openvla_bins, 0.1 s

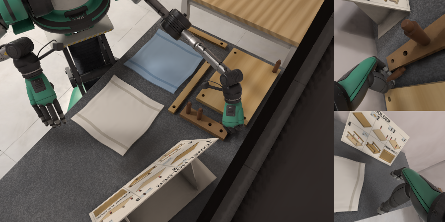R -365 -10 1014, 0 51 86, 46 76 -46, 96, tips 15 -12 123, 21 106 124, 4 106 125, -13 107 122, -28 104 102. L 260 62 1196, 39 44 81, 26 -90 36, 6, tips 15 -31 124, 16 -62 125, 7 -44 65, -10 -41 59, -21 -40 53. Base. Camera 1077, 0 -51 -86

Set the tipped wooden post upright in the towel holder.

128 128 128 128 128 128 255 128 128 128 128 128 128 128 128 128 128 128 128 128 128 128 129 127 127 128 128 128 0 127 129 129 128 128 128 128 128 128 127 127 127 128 128 128 128 128 128
